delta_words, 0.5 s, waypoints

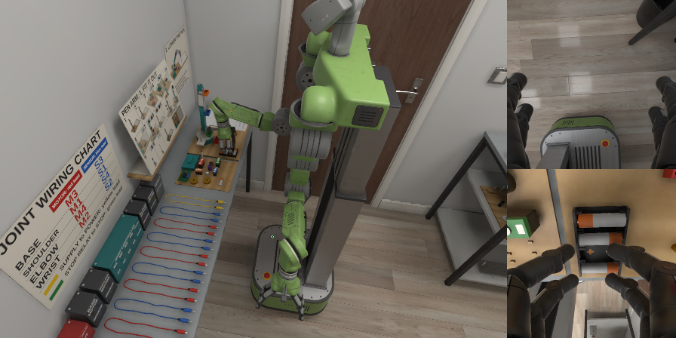R -87 1039 1183, 17 99 -2, 16 0 99, 32, tips 18 -24 147, 18 24 147, -18 23 147, -18 -23 147. L 132 1060 396, -8 94 -34, -97 1 24, 126, tips 18 74 147, 18 -74 147, -18 -74 147, -18 74 147. Base. Camera 1082, 3 71 71, 100 -4 0

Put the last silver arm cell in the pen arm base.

R left 12 up 1 near 201 tipleft 2 open 24t500488500i500512500m500513500r500487500 L down 1 near 1 tipaway 0 B500500500
